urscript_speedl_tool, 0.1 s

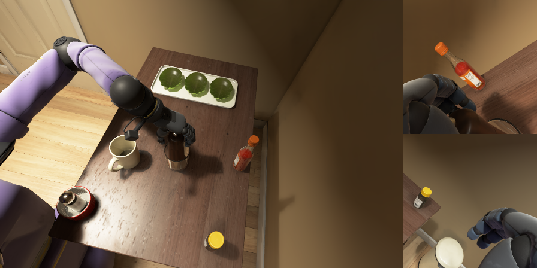R -250 335 -56, 0 100 0, 98 0 -20, 83, tips 17 -11 104, 26 92 107, 7 92 107. L -32 513 304, 0 100 0, -100 0 -6, 55, tips 17 -5 106, 26 -76 107, 7 -76 107. Camera 669, 7 84 54, 100 -8 0

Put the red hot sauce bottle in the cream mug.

speedl(in_tool([0.000, 0.000, 0.000, 0.00, 0.00, 0.00]), a=5) # right
rq_move(0) # right
set_thumb([0.000, 0.000, 0.000]) # right
set_index([0.000, 0.000, 0.000]) # right
set_middle([0.000, 0.000, 0.000]) # right
speedl(in_tool([0.003, -0.018, -0.184, 0.00, 0.05, -0.05]), a=5) # left
rq_move(0) # left
set_thumb([0.000, 0.020, -0.005]) # left
set_index([0.000, -0.024, 0.001]) # left
set_middle([0.000, -0.023, 0.001]) # left
